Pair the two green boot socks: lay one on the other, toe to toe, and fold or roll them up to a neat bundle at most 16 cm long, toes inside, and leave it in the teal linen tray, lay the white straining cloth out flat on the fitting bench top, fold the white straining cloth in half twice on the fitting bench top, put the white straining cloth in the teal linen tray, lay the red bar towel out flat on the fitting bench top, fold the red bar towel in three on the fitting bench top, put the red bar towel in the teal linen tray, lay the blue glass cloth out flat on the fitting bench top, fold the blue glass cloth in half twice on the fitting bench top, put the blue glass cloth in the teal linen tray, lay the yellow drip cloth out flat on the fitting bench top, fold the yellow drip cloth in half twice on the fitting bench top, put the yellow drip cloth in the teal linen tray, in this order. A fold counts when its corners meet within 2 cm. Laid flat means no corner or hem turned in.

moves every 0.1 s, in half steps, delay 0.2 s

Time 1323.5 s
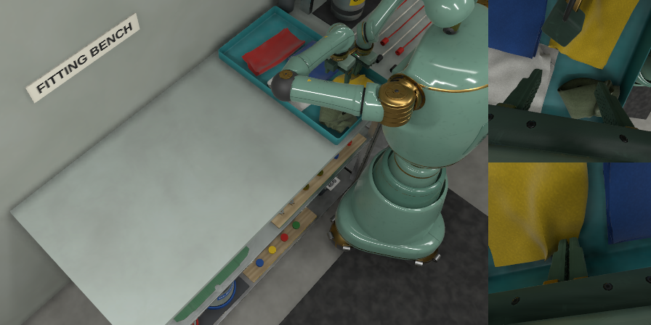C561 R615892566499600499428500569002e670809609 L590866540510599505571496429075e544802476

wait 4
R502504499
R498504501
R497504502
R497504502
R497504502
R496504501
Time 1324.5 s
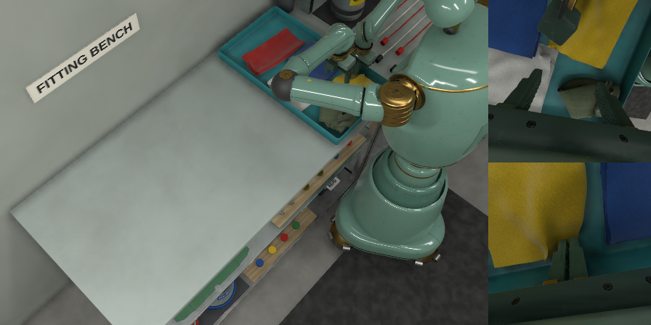C561 R614892566499600499428500569002e670809609 L590866540510599505571496429075e544802476

R496504501
R497504502
R497504502
R497504502
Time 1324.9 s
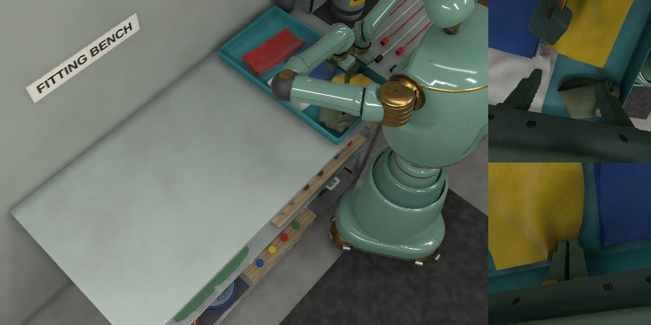C561 R613892567499600499427500569002e669809609 L590866540510599505571496429075e544802476

R497504502
R497504502
R497504502
R496502501
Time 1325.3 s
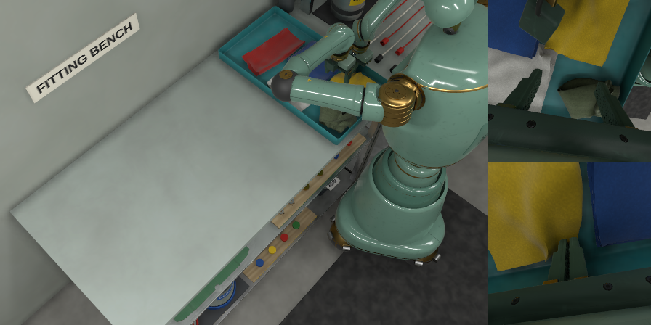C561 R611892569499600499428500569002e669809609 L590866540510599505571496429075e544802476

R494504502
R495504504
R497502502
R497504502
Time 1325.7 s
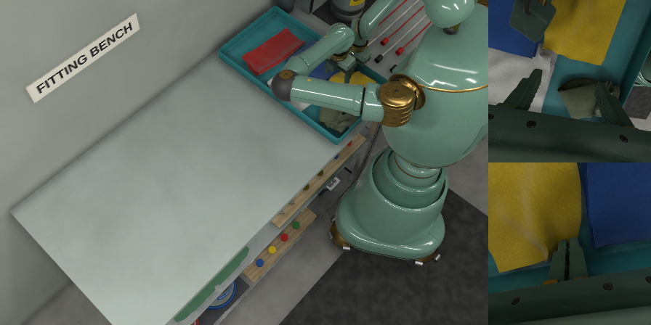C561 R610892570499600499428500569002e669809608 L590866540510599505571496429075e544802476

R496504501
R497504500
R500504500
hold
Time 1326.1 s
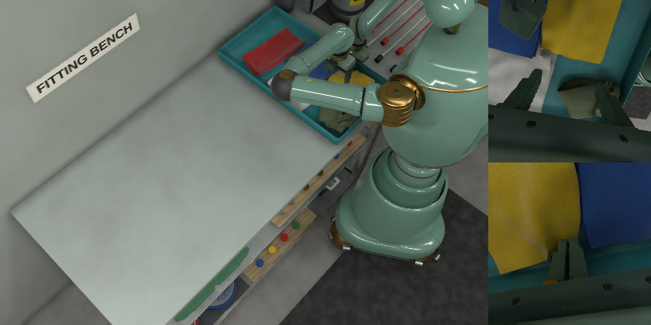C561 R609892571499600499428500569002e669809608 L590866540510599505571496429075e544802476

hold
R502504496
R502502496
R502498496
R503494498
R503488498
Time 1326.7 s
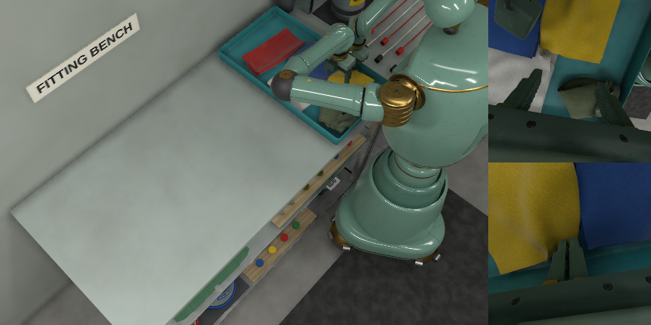C561 R608892571499600499428500569002e669808608 L590866540510599505571496429075e544802476

R504484495502498499507
R504484495
R505484494502500499510
R510484490
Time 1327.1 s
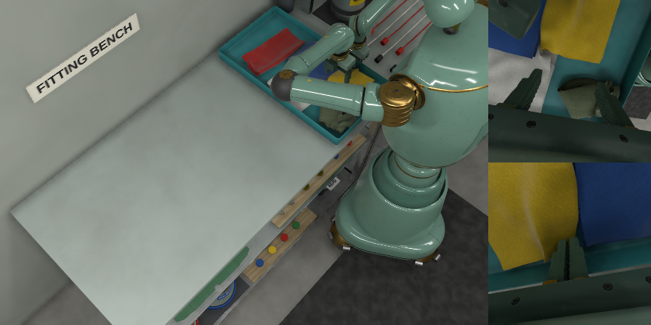C561 R608889571499600499427500569009e669807609 L590866541510599505571496429075e544802476

R515486484502500499509
R516492481
R514498482500500500506
R514504482
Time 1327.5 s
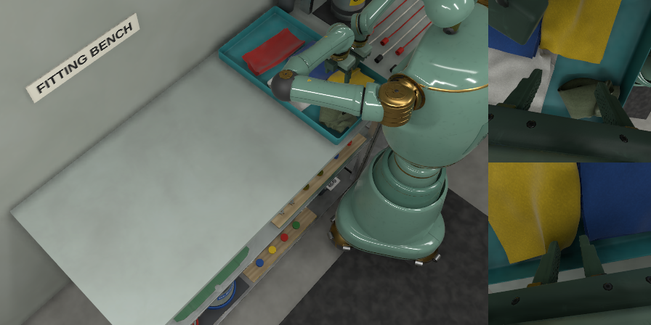C561 R610886570499600500427500569028e669804609 L590866541510599505571496429075e544802476

R514508485502500499503
R510510487
R509510488
hold
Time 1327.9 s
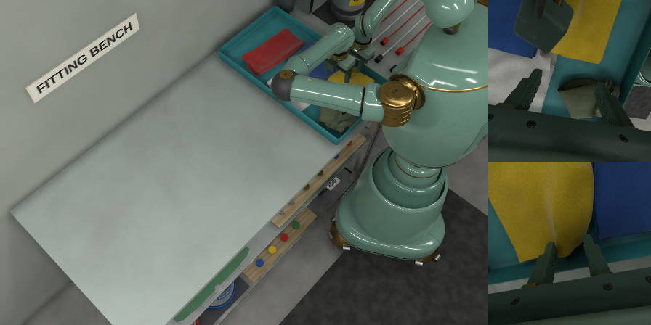C561 R612886567499600500427500569037e669805609 L590866541510599505571496429075e544802476

hold
hold
R504506495
R505508494
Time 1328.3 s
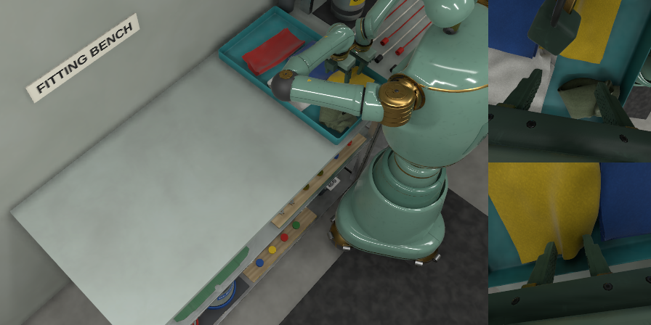C561 R613887566500600500427500569037e668805609 L590866541510599505571496429075e544802476

R507512492
R507512492501500502500
R507514492
R508514494500500500500
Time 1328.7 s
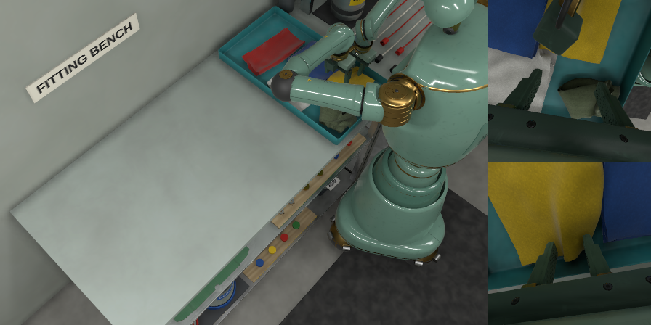C561 R613889565499600500427500569037e668806609 L590866540510599505571496429075e544802476

R507514492
R505510494
hold
hold
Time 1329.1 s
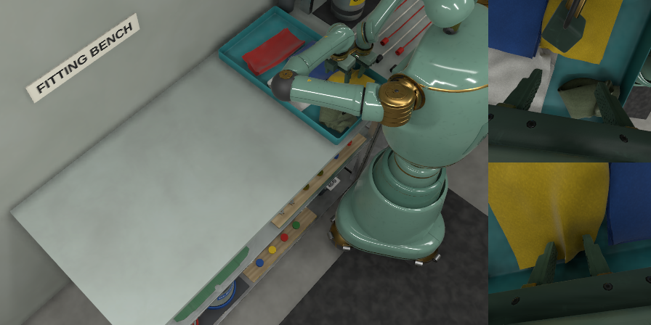C561 R614891565499600499427500569037e669808609 L590866541510599505571496429075e544802476

hold
R502502496
R502504496
hold
R505506496
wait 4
R504506495
hold
hold
hold
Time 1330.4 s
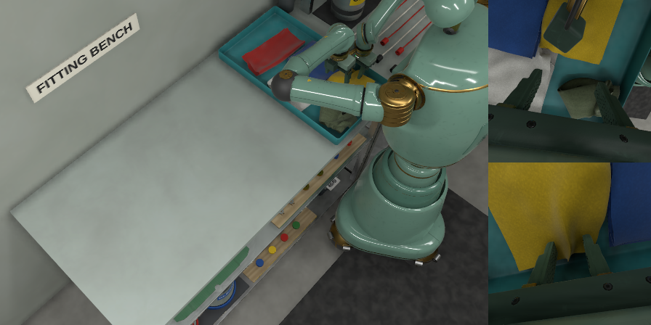C561 R614892565499600500427499569037e669809608 L590866540510599505571496429075e544802476

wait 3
R503506498501500502500
hold
R505506496502500499500
R505506496502500499503
hold
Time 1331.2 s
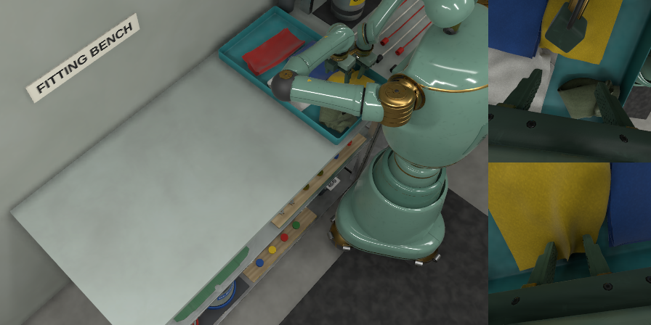C561 R614892565497600500427498569037e669809608 L590866540510599505571496429075e544802476

R506506495500500497503
R505506494
R505506494500500500503
hold
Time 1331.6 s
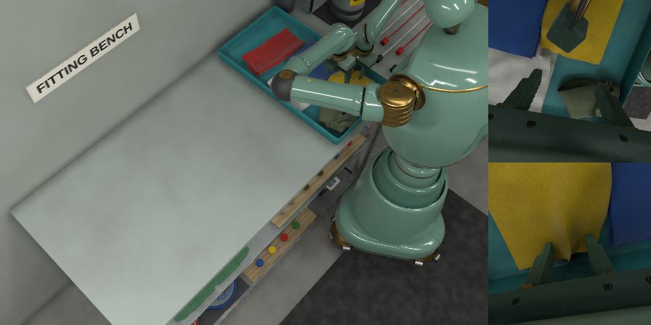C561 R614892565498600500427498569043e669809608 L590866540510599505571496429075e544802476

R506506495
R508508494500500497500
R507508492500500497505
R507506492
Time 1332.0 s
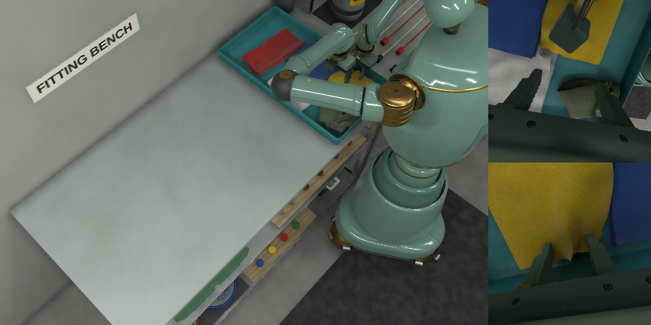C561 R614892564497600500427498569046e669810608 L590866540510599505571496429075e544802476

R506506495500500497503
hold
R505508494502500499503
hold
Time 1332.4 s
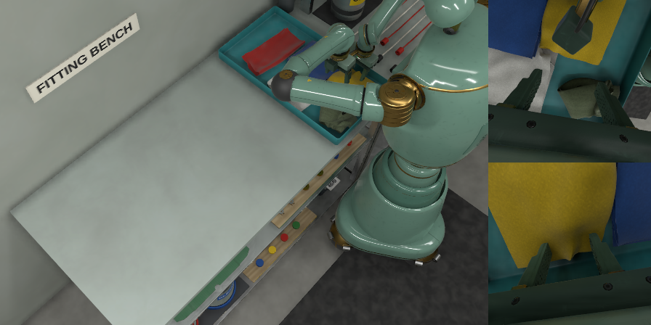C561 R615892564498600500427498569054e669809608 L590866540510599505571496429075e544802476

R506506495499500498500
hold
hold
hold
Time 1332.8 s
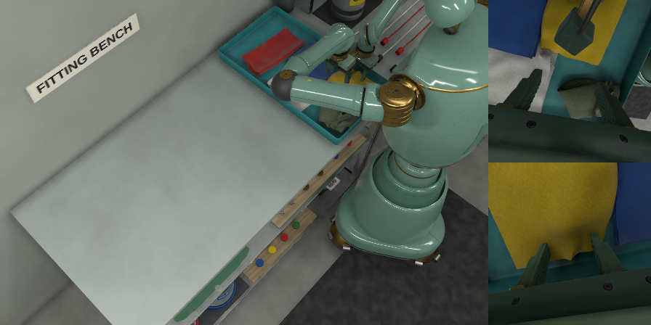C561 R615892564497600501427498569057e669810608 L590866540510599505571496429075e544802476

hold
R506506495502500499505
hold
R504508495
hold
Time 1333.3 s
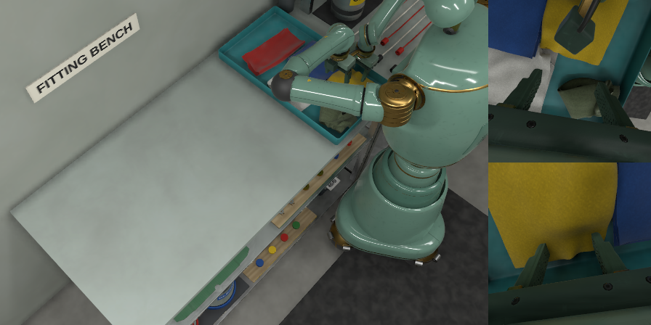C561 R615892564497600501427497569061e669810608 L590866540510599505571496429075e544802476

hold
R505506496
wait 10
R504508495
hold
R505506494
hold
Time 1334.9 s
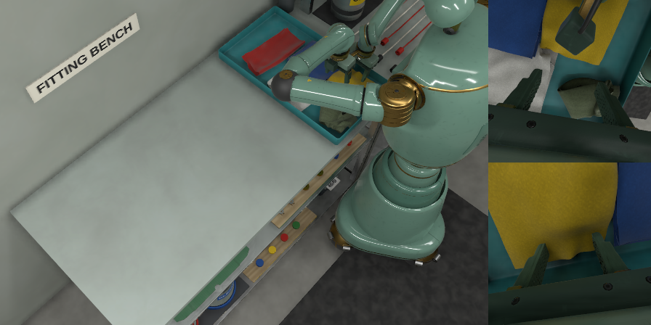C561 R615892563497600501427497569061e669810608 L590866540510599505571496429075e544802476

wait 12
R505508496
hold
R505506496
hold
hold
hold
hold
hold
hold
hold
hold
R504508495
hold
R505506496
hold
hold
hold
hold
hold
hold
R504508495502500499505
hold
R506506495
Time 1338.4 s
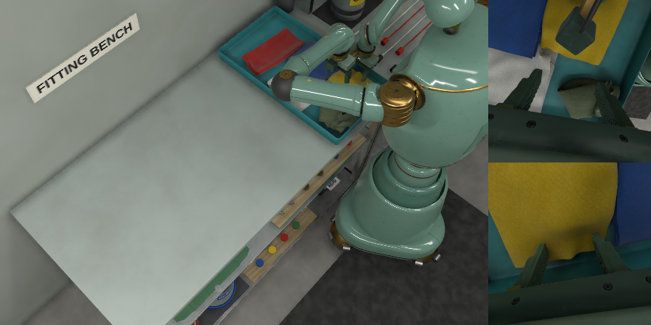C561 R615892563497600501427497569061e669810608 L590866540510599505571496429075e544802476

R506506495499500498497
hold
hold
R504508495502500499504
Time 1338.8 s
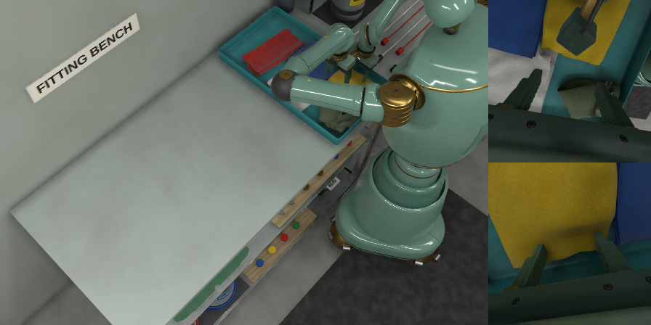C561 R615892563497600501427497569063e669810608 L590866540510599505571496429075e544802476

hold
R506506495
hold
hold
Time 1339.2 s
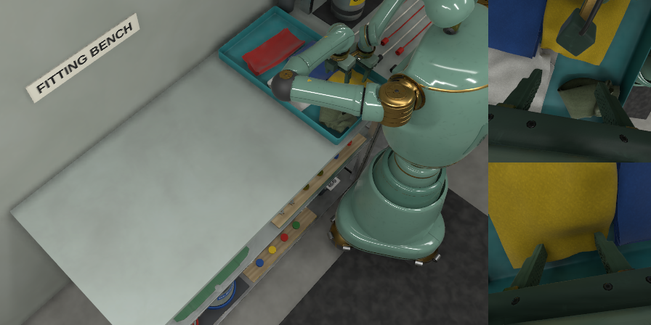C561 R615892563497600501427497569067e669810608 L590866540510599505571496429075e544802476

hold
R505498496
R505490496
R502480496499500498500
R500470497499500498505
R501462494499500498500
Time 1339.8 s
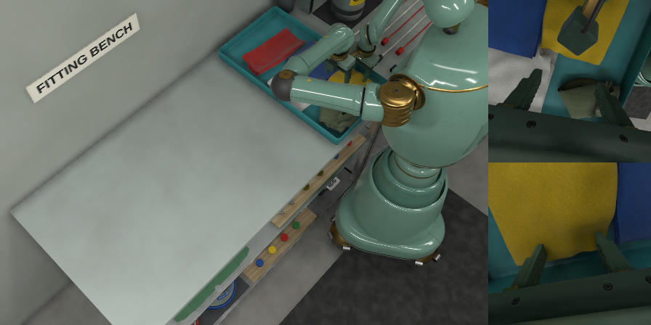C561 R616891563497600501427497569067e669809609 L590866541510599505571496429075e544802476

R502458493499500498500
R504456492499500498500
R503456490496500498504
R500456490496500498500
